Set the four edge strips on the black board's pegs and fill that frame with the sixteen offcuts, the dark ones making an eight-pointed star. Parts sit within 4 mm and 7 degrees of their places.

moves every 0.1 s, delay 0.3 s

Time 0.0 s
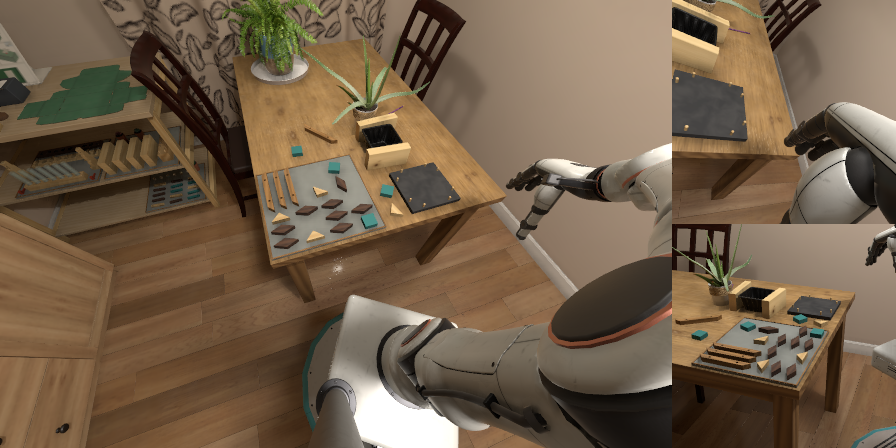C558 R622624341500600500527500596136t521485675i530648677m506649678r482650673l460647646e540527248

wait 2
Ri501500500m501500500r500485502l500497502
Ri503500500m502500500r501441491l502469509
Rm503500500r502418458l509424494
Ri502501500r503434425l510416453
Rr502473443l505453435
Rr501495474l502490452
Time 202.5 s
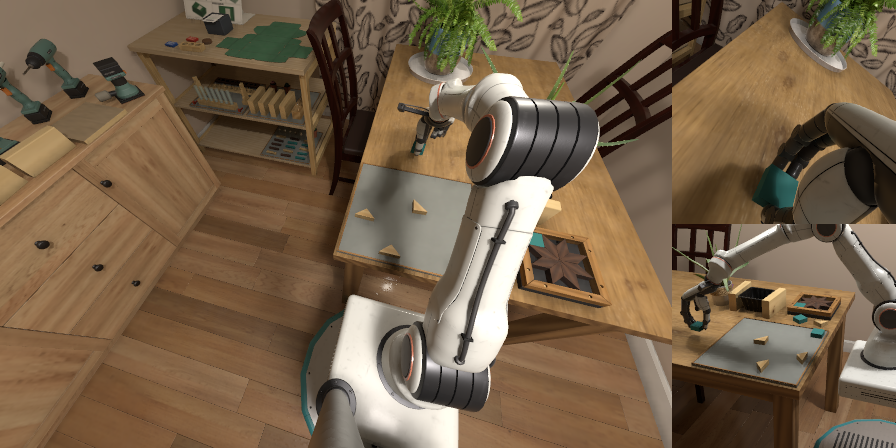C558 R582651434500600500538500593042t521535676i533598678m509598678r486559581l469559574e556546307

hold
hold
R500491490
R499485480
R500484466501499500500
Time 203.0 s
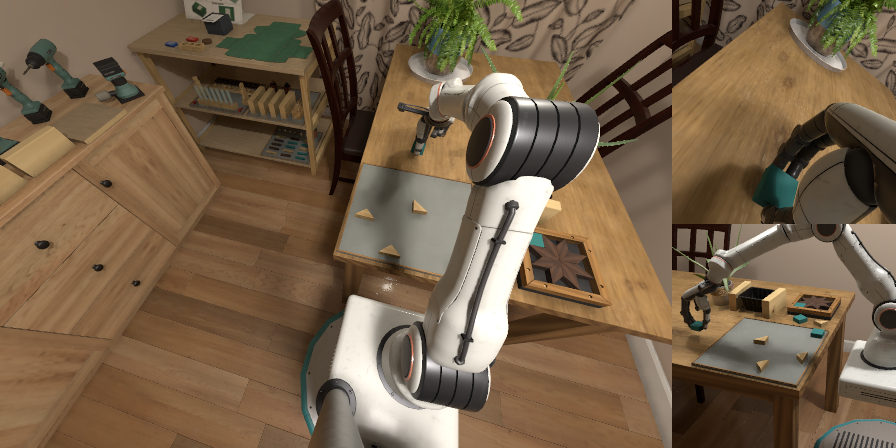C558 R582650434500600500538500593042t521535676i533598678m509598678r486560579l469559572e556546307

R502490454
R504495446499499501500
R504499444499498501500
R506500444
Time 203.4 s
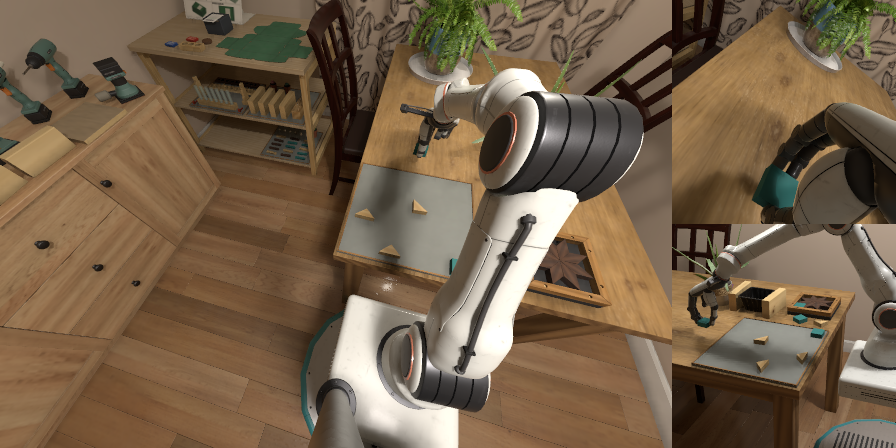C558 R582645423501600501537499593042t521535676i533598678m509598678r486560579l469559572e555541299

R509499445498499500500
R512499445498499500500
R515500447498498500500
R516501446
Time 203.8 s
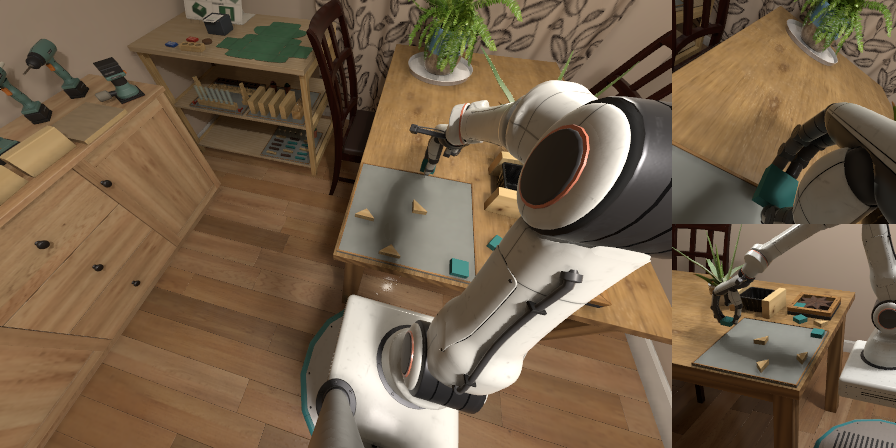C558 R584645399500600502535498594042t521535676i533598678m509598678r486560579l469559572e553532280

R517501445498499501500
R520500447498498501500
R523500451
R524500453
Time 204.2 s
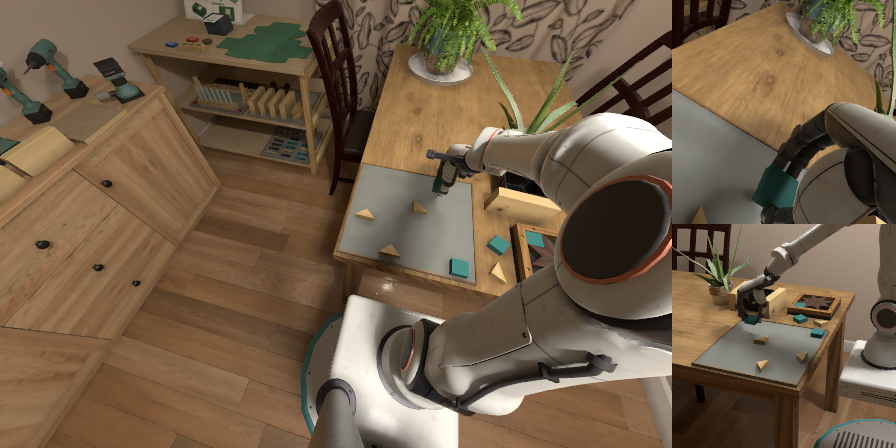C558 R590645376501600501533498594042t521535676i533598678m509598678r486560579l469559572e550528263

R525500455498499500500
R529500454498498500500
R533500455498498501500
R536501455498498502500
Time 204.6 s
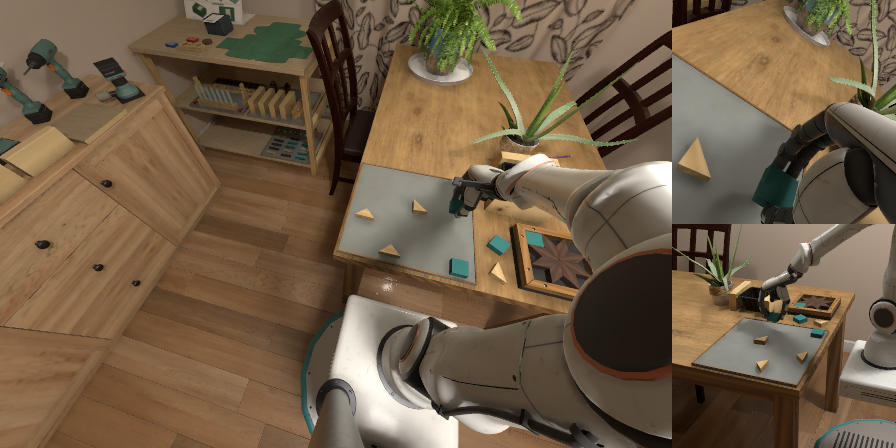C558 R599644356500600501532499595042t521535676i533598678m509598678r486560579l469559572e545527250

R538501457497499503500
R539501457497499504500
R538501460496498505500
R541501461496498505500
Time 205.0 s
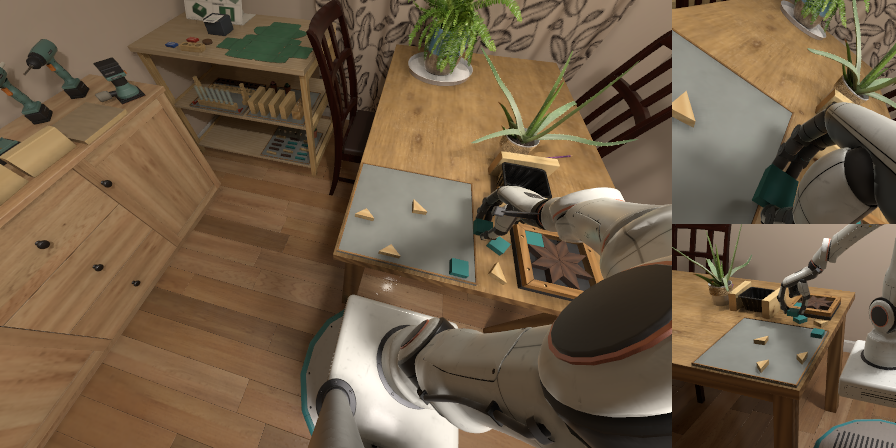C558 R613644336498600501529500596042t521535676i533598678m509598678r486560579l469559572e540527247

R544501463496499505500
R543500465497499504500
R539501469497499502500
R531505476498499501500
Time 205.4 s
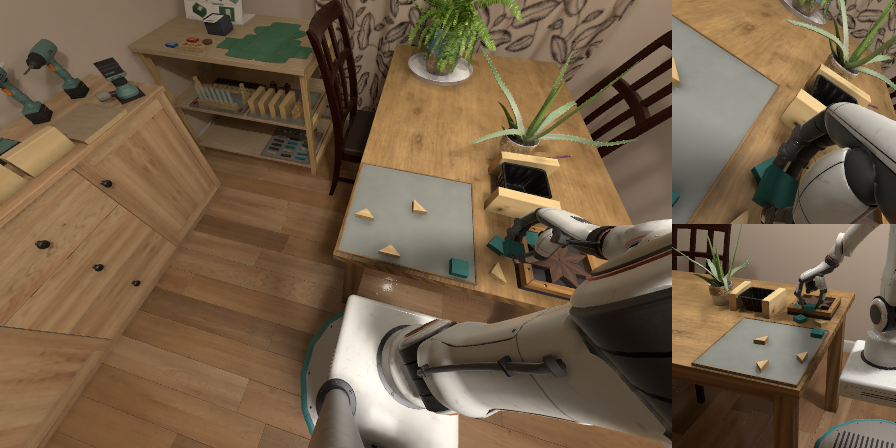C558 R629645319491600498527504596042t521535676i533598678m509598678r486560579l469559572e547527253

R521508485
R510506493
hold
hold
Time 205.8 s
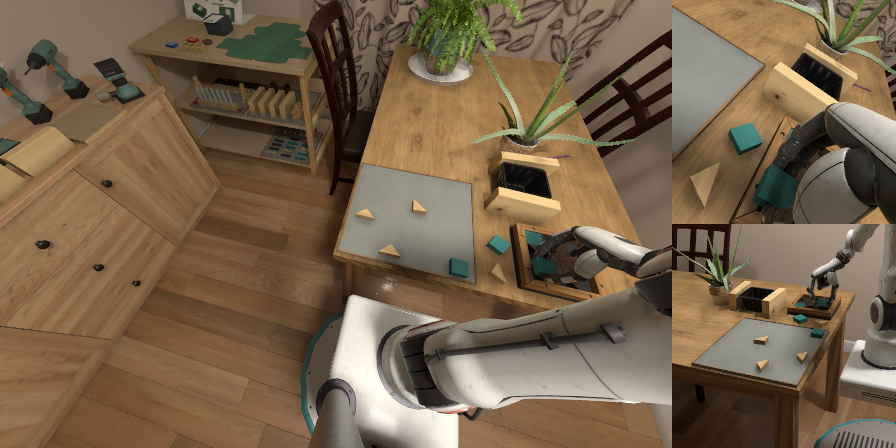C558 R643646307487599496525507597042t521535676i533598678m509598678r486560579l469559572e561528256

R500499500
R500500500499500500500
R500503501
R501506501499501499500
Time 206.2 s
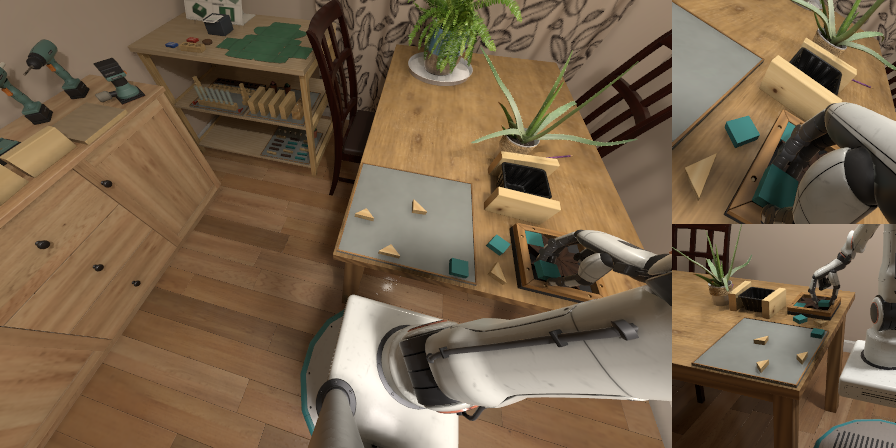C558 R645647306487599496525508597042t521535676i533598678m509598678r486560579l469559572e564529257

R500506501
R500505501
R501503501
R502502502
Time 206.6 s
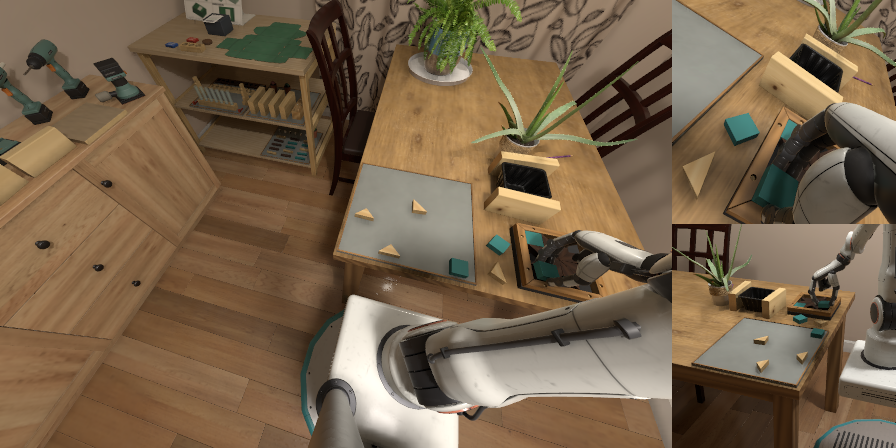C558 R646649306488599494526509596042t521535676i533598678m509598678r486560579l469559572e564529257

R502501502
R502500502501500498500
R500501501503500495500
R498502499504500493500
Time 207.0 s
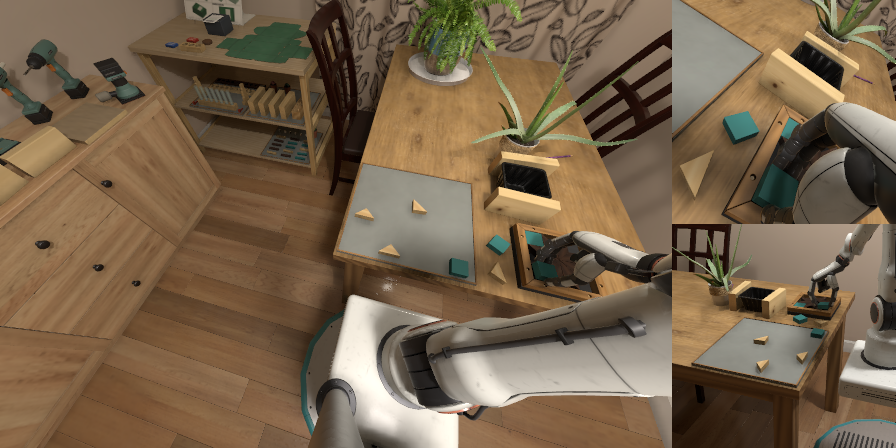C558 R646650307488599494526509596042t521535676i533598678m509598677r486560579l469559572e566529257

R496502498504500493500
R496502498503500494500t500518496
R497501498502500496500
hold
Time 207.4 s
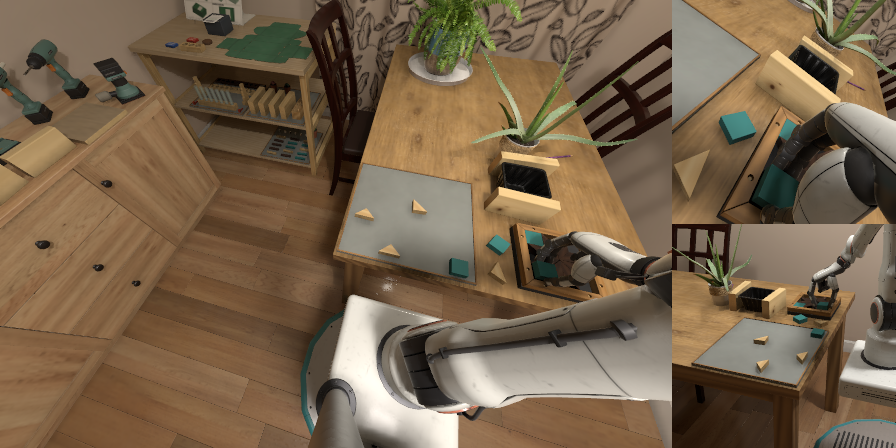C558 R647651308495600498526503596042t521535676i533598678m509598678r486560579l469559572e563529257

hold
hold
Rt500509499i500495499m500495499
Rt500499500i500499500m500499500
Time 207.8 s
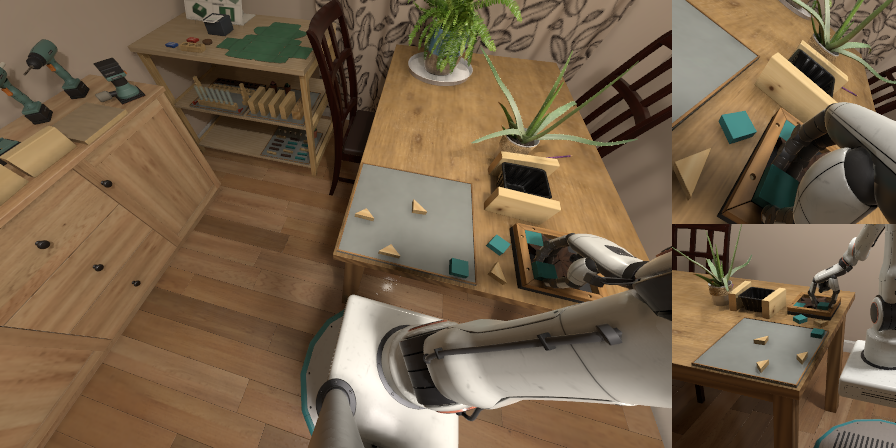C558 R646651307500600501526499596042t521535676i533598678m509598678r486560579l469559572e560528256

Ri500501500m500501500
Rt500499500i500502500m500502500
Rt500498500i500502500m500502500
Rt500497500i500503500m500502500
Rt500496500m500503500
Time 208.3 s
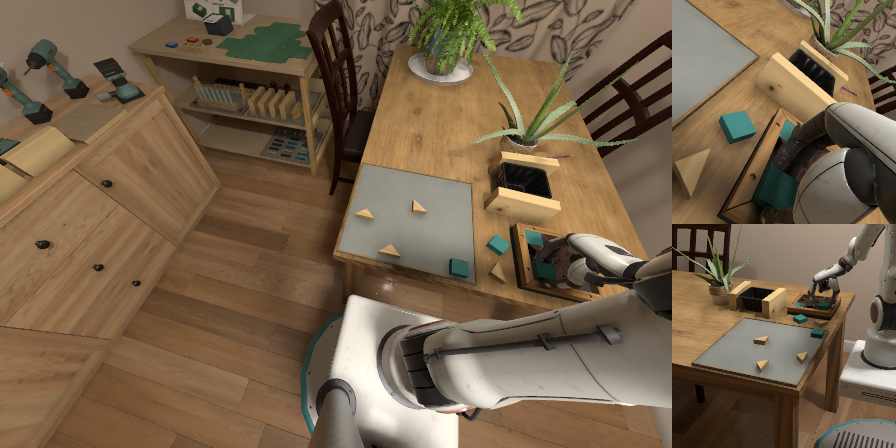C558 R646651307500600501527499596045t520533676i534599678m509599678r486560579l469559572e560528256

Rt500496500m500503499
Rt500496500
hold
Rm500499501
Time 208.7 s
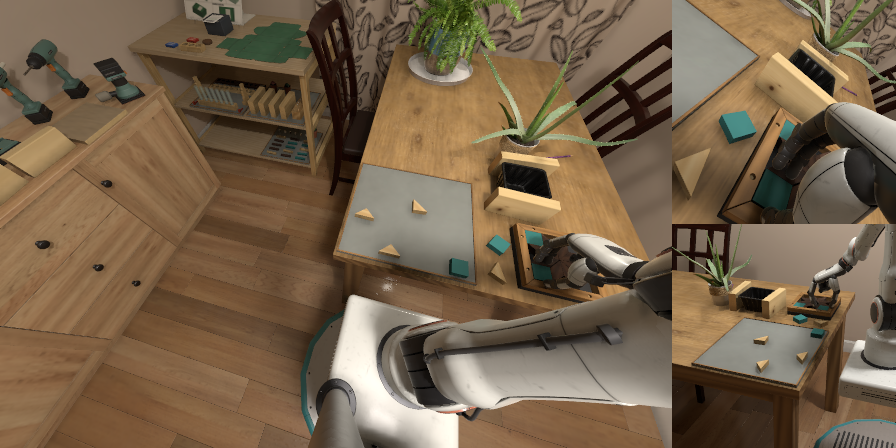C558 R646651307500600501526499596049t521532676i534602678m509602678r486560579l469559572e560528256

Rt500496501
Rm500499500
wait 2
R500490500
R498480502
R488482516t501501500m500501500r500500504l501498504
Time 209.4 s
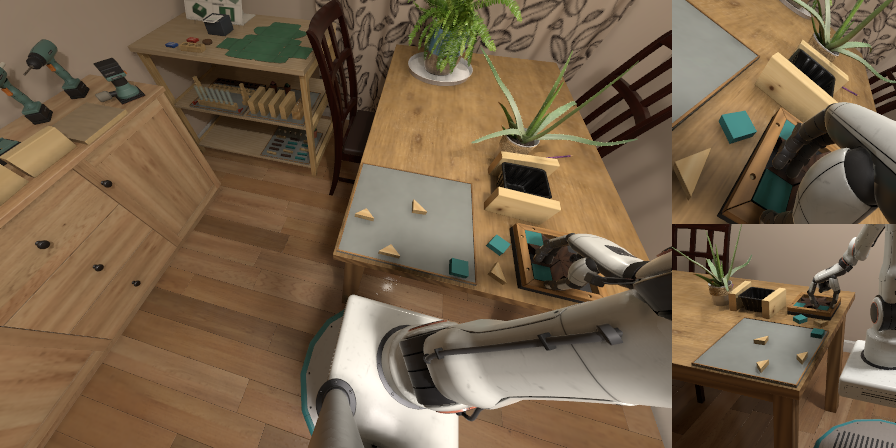C558 R646651307500600501526499596053t520529676i534603678m509603678r486560579l469559572e560528256

R477491531t501504500i500497500m500498500r500497514l501496512
R469497539t501506500i500496500m500496500r500497513
R465499540500500500500t500506500
R462499539t500505500i500498500m500499500
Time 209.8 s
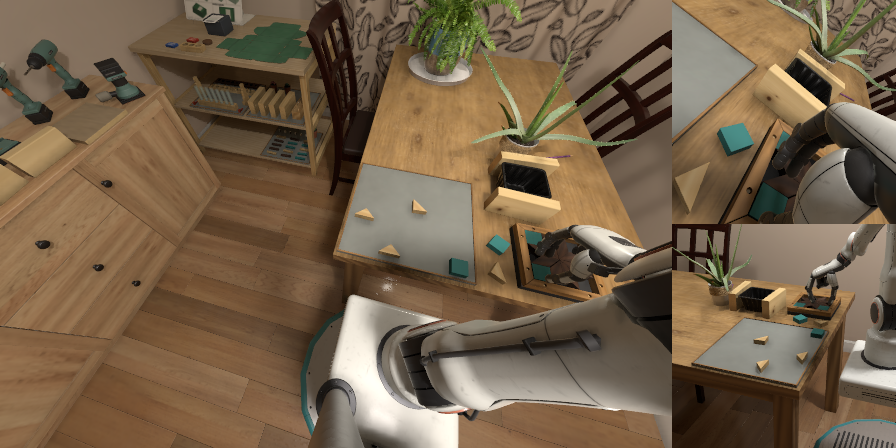C558 R643645312500600501526499596054t521528677i534603678m509603678r486560583l469558575e555527255

R459499537t500501500m500499500
R457498536501500500500
R455498535
R454499531501501500500
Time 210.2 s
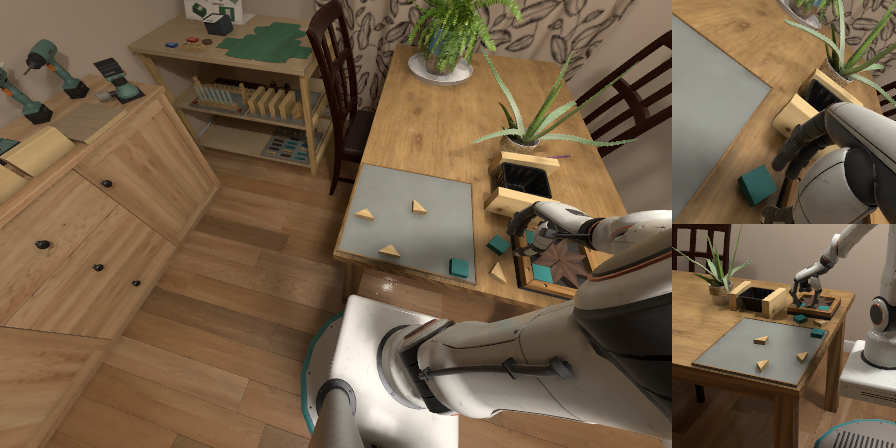C558 R628645329500600499527500596043t521535677i534598678m509599678r486557593l470555584e548527254

R453499528
R452498525
R451499522
R453499518
